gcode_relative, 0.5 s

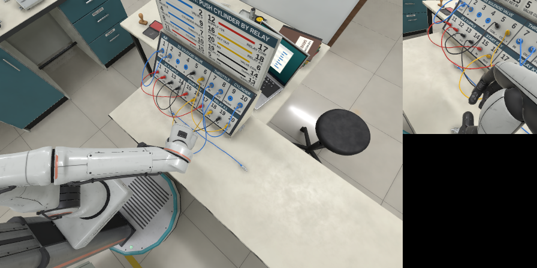R 469 -131 119, -23 21 -95, 90 42 -13, 7, tips 25 46 155, 25 87 157, 9 62 105, -14 57 94, -30 56 85. Base. Camera 385 -414 892, 24 26 -93, 65 -76 -5

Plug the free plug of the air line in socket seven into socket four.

G91 G1 X-14.6 Y-10.6 Z-52.2 A8.2 B-0.1 C13.4 S6.9
